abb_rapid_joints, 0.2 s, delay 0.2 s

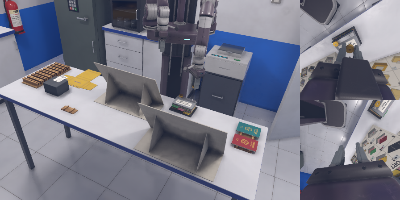R joints -23 -4 35 118 0 31 95, 313 -84 320, 0 1 -100, 95 31 0, 36. L joints -5 44 24 88 0 24 126, 475 150 169, 0 0 -100, 85 52 0, 26. Torso joints 859. Base. Camera 1777 79 915, -82 -13 -56, -17 98 3
T_ROB_R: MoveAbsJ [-22.9,-4.3,35.2,118.0,0.4,31.0,94.5], vmax, fine, tool0;
T_ROB_R: g_MoveTo 36.2;
T_ROB_L: MoveAbsJ [-5.2,43.5,23.8,88.3,0.3,24.3,126.4], vmax, fine, tool0;
T_ROB_L: g_MoveTo 25.7;
Set_torso [859.2];
Set_base [0.0,0.0,0.0];

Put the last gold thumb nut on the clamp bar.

T_ROB_R: MoveAbsJ [-22.8,-4.2,35.2,117.9,0.5,31.0,94.4], vmax, fine, tool0;
T_ROB_L: MoveAbsJ [-5.2,43.6,23.8,88.2,0.3,24.3,126.4], vmax, fine, tool0;
T_ROB_L: g_MoveTo 0.0;
